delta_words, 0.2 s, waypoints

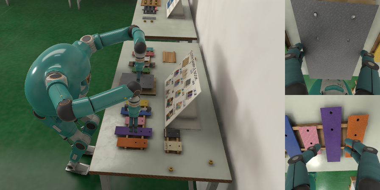R -33 899 841, 0 100 0, -7 0 -100, 61, tips 0 -40 145, 12 39 147, -12 39 147. L -16 910 1247, -4 100 0, -6 -1 -100, 126, tips 0 81 142, 12 -81 143, -12 -81 142. Base. Camera 1813, 1 64 77, 100 -1 0

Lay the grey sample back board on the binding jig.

R right 0 close 1t500500500i500500500m500500500 L down 2t500485506i500514506m500509504
